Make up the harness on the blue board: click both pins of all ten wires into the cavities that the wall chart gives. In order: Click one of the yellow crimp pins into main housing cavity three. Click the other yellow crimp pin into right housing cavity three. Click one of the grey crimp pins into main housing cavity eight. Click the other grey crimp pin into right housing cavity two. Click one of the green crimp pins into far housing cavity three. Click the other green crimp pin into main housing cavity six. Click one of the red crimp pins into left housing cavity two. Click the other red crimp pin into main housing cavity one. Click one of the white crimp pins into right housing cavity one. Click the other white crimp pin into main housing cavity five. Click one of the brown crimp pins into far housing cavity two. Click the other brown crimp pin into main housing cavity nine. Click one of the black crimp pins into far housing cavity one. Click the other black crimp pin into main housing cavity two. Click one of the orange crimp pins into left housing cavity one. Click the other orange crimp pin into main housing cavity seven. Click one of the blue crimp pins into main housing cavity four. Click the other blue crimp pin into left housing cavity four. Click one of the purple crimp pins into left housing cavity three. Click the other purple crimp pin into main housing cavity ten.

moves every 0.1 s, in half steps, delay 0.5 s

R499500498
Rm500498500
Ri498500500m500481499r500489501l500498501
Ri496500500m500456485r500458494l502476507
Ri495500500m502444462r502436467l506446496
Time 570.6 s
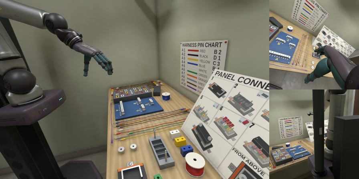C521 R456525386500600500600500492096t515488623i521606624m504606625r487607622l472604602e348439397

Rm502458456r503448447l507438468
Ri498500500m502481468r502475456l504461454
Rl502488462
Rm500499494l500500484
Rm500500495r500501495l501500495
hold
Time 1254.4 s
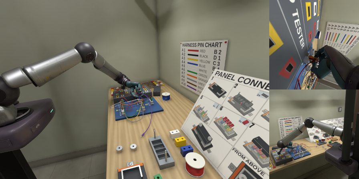C521 R497586441515558420598499518000t516539607i519555610m506545563r490543555l478542550e438503407

R497502495
R496502497
R496502500
R493502503
R493502503
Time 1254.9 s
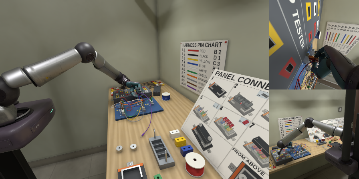C521 R497586441515558420598499518000t516539607i519555610m506545563r490543555l478542550e438503407

R492502502
R490502498
R493502494
hold
R496504495
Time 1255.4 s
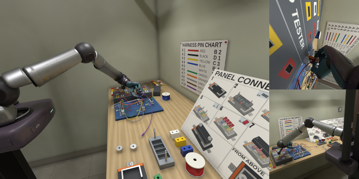C521 R498586441515557420598499518000t516539607i519555610m506545563r490543555l478542550e438503407

R495504498
R494504501
R493504503
R492504502
R493504499
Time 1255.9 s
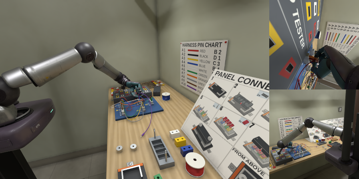C521 R497586441515558420598499518000t516540607i519555610m506545563r490543555l478542550e438503407

hold
hold
R492502497
R492500497
R490500498
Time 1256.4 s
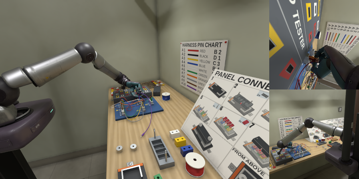C521 R497586441515557420598499518000t515540607i519555610m506545563r490543555l478542550e438503407

R488500499
R489500501
R491500504
R495500504
R498500505
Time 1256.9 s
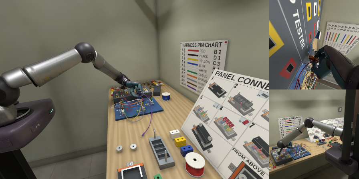C521 R497586441515557420598499518000t516540607i519555610m506545563r490543555l478542550e438503407

R501500502
R503500501
R503500496
R502500495
R500500491
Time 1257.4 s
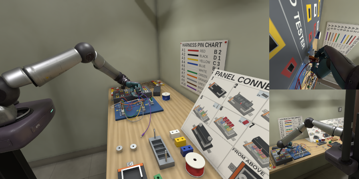C521 R497586442515557419598499518000t516540607i519556610m506545563r490543555l478542550e437503408

R499500489
R496500491
R494500492
R491500495
R489500496
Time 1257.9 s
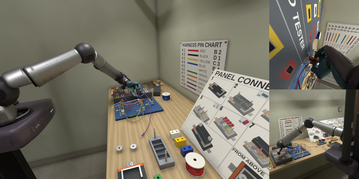C521 R498586442515557419598500518000t515540606i519555610m506545563r490543555l478542550e438504408

R491500500
R492500502
hold
R494502501
hold
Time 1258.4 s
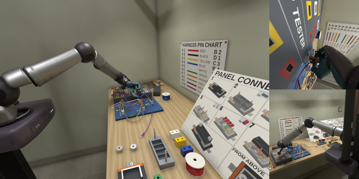C521 R498587441515558420598500518000t516540606i519556610m506545563r490543555l478542550e438503407

hold
hold
R493502499
R492500497
R491500500
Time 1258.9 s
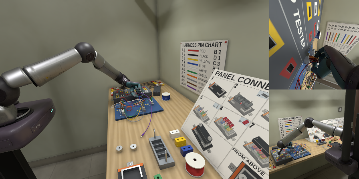C521 R497586441515557420598499518000t516540606i519556610m506545563r490543555l478542550e438503407

hold
R494500501
R496502502
R497502499
R499502498
R497502495
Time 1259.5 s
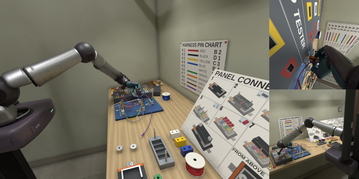C521 R497586441515557420598499518000t516540606i519556610m506545563r490543555l478542550e437503408

R497502493
R495502494
R491502495
hold
R490504498
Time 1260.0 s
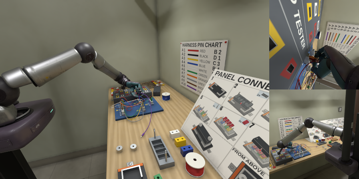C521 R497587441515557419598499518000t515540606i519555610m506545563r490543555l478542550e437503408

R491504500
hold
R493504499
hold
hold
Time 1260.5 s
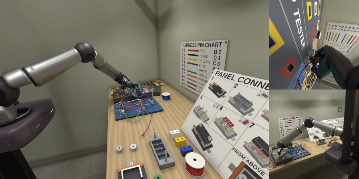C521 R497587441515558420598499518000t516540606i519556610m506545563r490543555l478542550e437503407

R493504499
R492502502
R490502502
R491502504
hold
R493504503
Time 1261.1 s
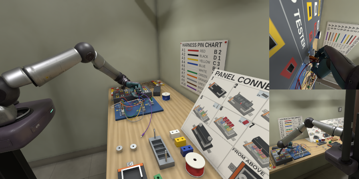C521 R497587441515557420598499518000t516540606i519556610m506545563r490543555l478542550e437503408

R494504501
hold
R493504499
R490504498
hold
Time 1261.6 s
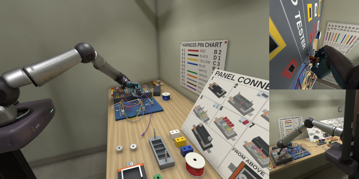C521 R497587441515557419598499518000t516540606i519556610m506545563r490543555l478542550e437503408

R491504500
hold
hold
hold
hold
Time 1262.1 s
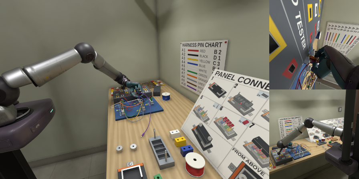C521 R497587441515557419598499518000t516540606i519556610m506545563r490543555l478542550e437503408

R490502498
R489502496
R489504496
R488504499
hold
R489504501
R490506502
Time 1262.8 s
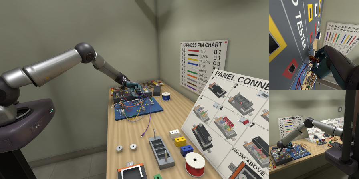C521 R497587441515557419598499518000t516540606i519556610m506545563r490543555l478542550e437503408

R491506500
hold
R492506497
R489506496
R490506498
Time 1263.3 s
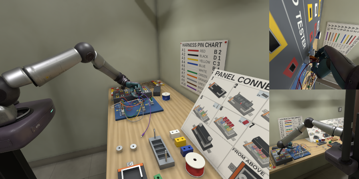C521 R497587441515557420598499518000t516540606i519556610m506545563r490543555l478542550e437503408

hold
hold
R491504500
R493502499
R494502501e505508497
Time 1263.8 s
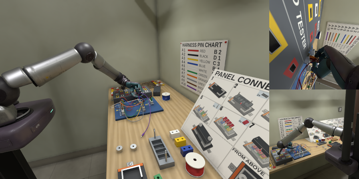C521 R497587441515557420598499518000t516541606i518556610m506545563r490543555l478542550e437503408

R495502503
R493502503
hold
R491502504
hold
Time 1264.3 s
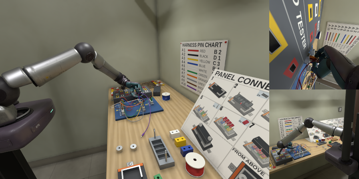C521 R497587441515557420598499518000t516541606i518556610m506545563r490543555l478542550e437503408

R491504504
hold
hold
R492504502
R491506500
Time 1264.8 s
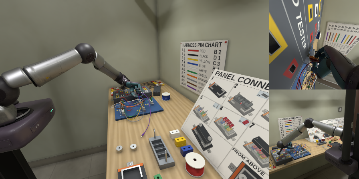C521 R497587442515557419598499518000t516541606i519556610m506545563r490543555l478542550e438504408

hold
hold
R492506502
hold
hold
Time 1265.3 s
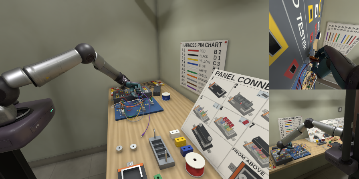C521 R497587442515557419598499518000t516541606i518556610m506545563r490543555l478542550e438504408

hold
R491504500
R493502499
R494502496
hold
R493502494
hold
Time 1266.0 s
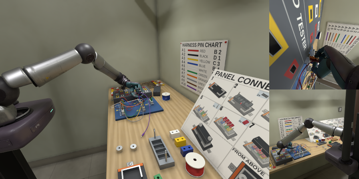C521 R497587442515557419598499518000t515541606i518556610m506545563r490543555l478542550e437504408

R493504494
R495504494
R495504494
R495504494
R495504494
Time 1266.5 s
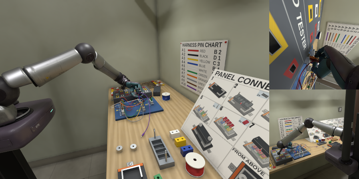C521 R497587442515557420598499518000t515541606i519556610m506545563r490543555l478542550e438504408

hold
R495504494
hold
hold
R492504497
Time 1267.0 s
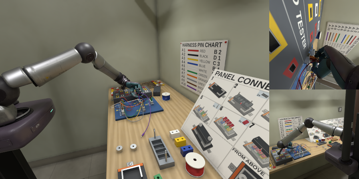C521 R497587441515558420598499518000t515541606i519556610m506545563r490543555l478542550e438503407

R490504498
R488506499
R488506499
hold
R492508497
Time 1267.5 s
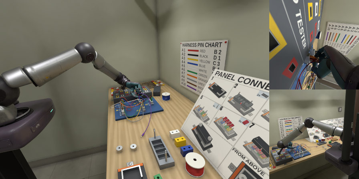C521 R497587441515558420598499518000t515541606i519556610m506545563r490543555l478542550e438503407

R493508499
hold
R490508498
hold
R488506497
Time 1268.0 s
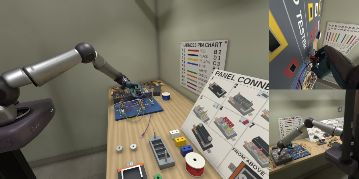C521 R497587441515558420598499518000t515541606i519557610m506545563r490543555l478542550e438503408

R486506498
hold
R488506499
R491506500
R493506499
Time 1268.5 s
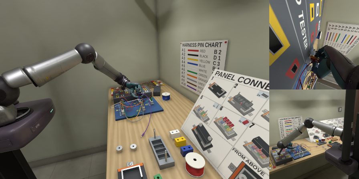C521 R497588441515557420598499518000t515541606i519557610m506545563r490543555l478542550e438504408

hold
R490506498
hold
hold
hold
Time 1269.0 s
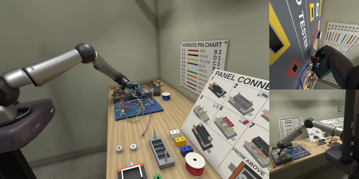C521 R497588441515558420598499518000t515541606i518557610m506545563r490543555l478542550e438504408

R493502499t504514490i504479485m500500501r500499501l500500501
R496496497t503506495i502488492m500499505r500498504
R500488496504500503500t502496499i500500496m500499506r500498507l501498504
R505480491505500502500t502492500i500504497m500498507l501498505
R508472489507500501500t501492501i500504498m500500504
R510472489507500501500i499504500m500500503r500500502
R508480489507500501500t500498500i500501500m500500502r500500502l500500502
Rm500500502r500500502
R500496496t500501500m500500502r500500502l500500502
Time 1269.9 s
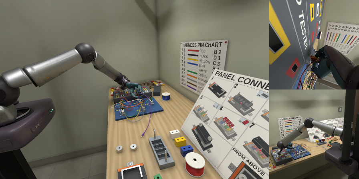C521 R497587441515558420598500518000t517540606i518557610m506544566r490541559l478541552e438503408

Rt500505500i500495500m500500502r500499502l501500502
hold
hold
R499500498i501495500l500500501
Rt500501500i501495500
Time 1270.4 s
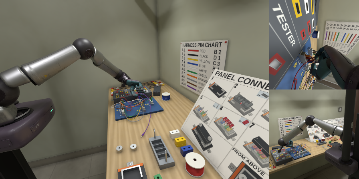C521 R498583440514562423598500518005t517533606i518561608m506543572r490541564l478539557e439498404

Rt500501500
R499498498t500502500i500495499
Rt500504500i500495499
hold
Rt500502500i500499500
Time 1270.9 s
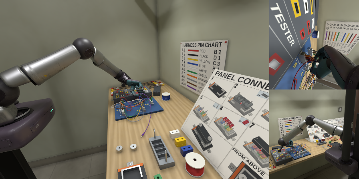C521 R498583440514562423598500518000t517537606i519557608m506543574r490540566l479539559e439498404

Rt501507496i502493495m500500499r500500499l500500499
Rt502514491i503486490m500500497r500500497l500500497
Rt503519487i504482486
Rt502514492i501487491m500500497r500500497l501500497
R496500497t502510494i502490493m500500497r500500497l501501498
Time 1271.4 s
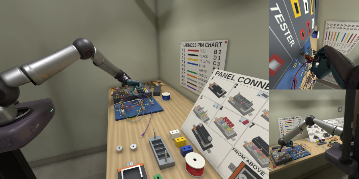C521 R498584440514562423598500518000t517538607i519552609m506543574r490540566l479539560e439498404

R496506497t502511494i502489493m500500497r500500497l501501498
R496512497i502489492m500500497r500500497l500500498
R495518498i503488492m500500497r500500497l500500498
R492524497i502489493m500500497l500500498
R491528495t502507497i501492495m500501498r500501498l500501498
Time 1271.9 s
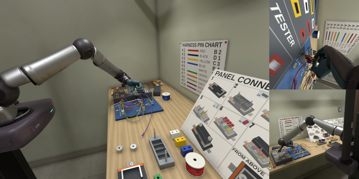C521 R499584440514562423598500518000t517541605i520549607m507543571r490540563l479539557e439498404

R491530495t502505498i501494496m500501500r499502500l500501500
R490528494i501493496m500500502l500500501
R488526494t503506498r500501502
R487522500t504506498i499492496e504516500
R487520502t505506498i500491496
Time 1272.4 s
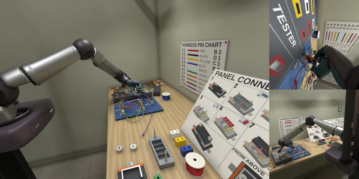C521 R498584440515562423598499518000t516541605i519550607m507544566r490540559l479540553e439499405

R491518500
R494518501t506508497i502490495
R495518498
R495516498t507509495i502489493r500500499
R495516498
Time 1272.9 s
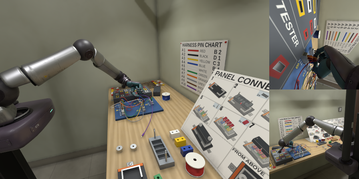C521 R498586439515562423598499518000t513542604i521551607m507544567r490542559l478541554e439500405

Rt507510495i502489493m500500499
hold
R491508504498498501500t507511494i502488492r500500499l500501499
Rt508512493i503487491m500501499
hold
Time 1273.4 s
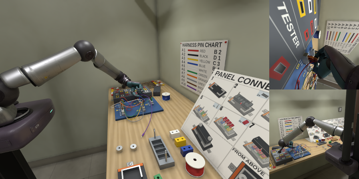C521 R499586440514562423598499518000t511542604i520550607m507544567r490542560l478540554e440501404

Rt508513492i503486489m500500498r499501499
Rt508514492l500500499
Rt509515491i504485488m500500499r500501499
hold
Rt509515490i504484487m500500499r500500499
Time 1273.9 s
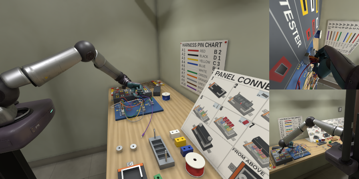C521 R499588439514562423598500518000t511543605i520549607m507544566r490542559l478541553e440502404

Rt509516490r500500499
Ri504484487m500500499l500500499
Ri504484487m500500499r500501499
Rt509515490
hold
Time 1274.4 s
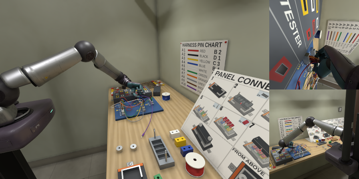C521 R499588439514562423598500518000t511544605i520548607m507545564r490543558l478541552e440502404

Rl501501500
hold
hold
hold
hold
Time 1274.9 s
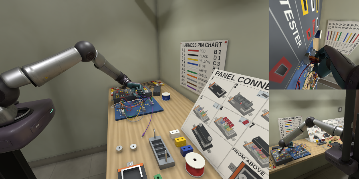C521 R499588439514562423598500518000t511545604i520548607m507545563r490543556l478541551e440502404

hold
hold
Rt509515490
hold
hold
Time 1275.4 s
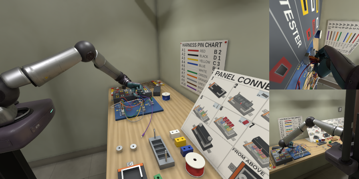C521 R499588439514562423598499518000t511546604i520547607m507545563r490544556l478542551e440502404

hold
hold
hold
hold
hold
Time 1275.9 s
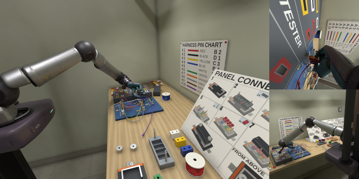C521 R499588439514562423598499518000t511546604i520547606m507545563r490544556l478542551e440502404

hold
hold
hold
hold
hold
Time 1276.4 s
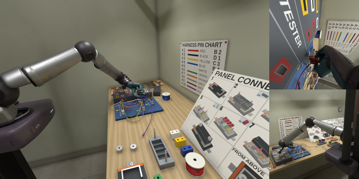C521 R499588439514562423598500518000t511547604i520547606m507545563r490544556l478542551e440502404

hold
hold
hold
hold
hold
